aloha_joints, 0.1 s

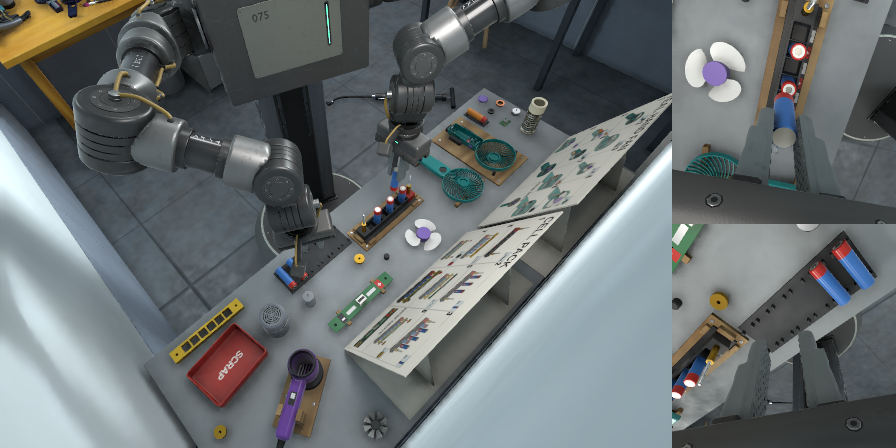R joints 107 16 -116 94 -62 26 -2, 511 -113 152, -18 12 -98, -16 -98 -9, 24. L joints 115 20 -115 128 -59 4 128, 422 122 176, 6 -10 -99, -92 -39 -2, 17. Torso joints 730. Base. Camera 944 -168 924, -51 13 -85, 35 94 -6
[2.001, 0.356, -2.002, 2.233, -1.030, 0.072, 2.234, 0.15, 1.861, 0.280, -2.030, 1.642, -1.087, 0.456, -0.038, 0.22, 0.730, 0.000, 0.000, 0.000]

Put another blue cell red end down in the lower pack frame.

[2.021, 0.311, -2.033, 2.220, -1.054, 0.147, 2.250, 0.00, 1.869, 0.285, -2.071, 1.718, -1.071, 0.370, -0.163, 0.22, 0.730, 0.000, 0.000, 0.000]
